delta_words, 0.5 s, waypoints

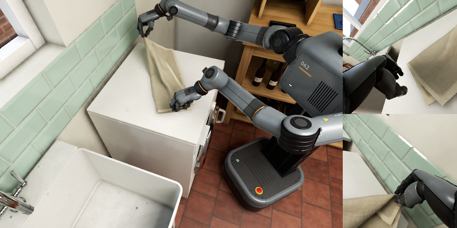R -158 654 1039, -26 96 -3, -96 -27 -8, 0, tips 16 36 124, 24 52 125, 6 51 126, -14 43 56. L 32 757 614, -13 99 -2, 98 13 16, 30, tips 17 -24 124, 26 -70 125, 6 -70 125, -13 -40 67. Camera 825, -1 80 60, 100 2 0

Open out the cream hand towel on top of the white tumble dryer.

R left 39 down 1 near 6 cw 2 tipleft 6t505533485i499483492m500483489r500500500 L right 0t500500500i500501499m500500500r500499500
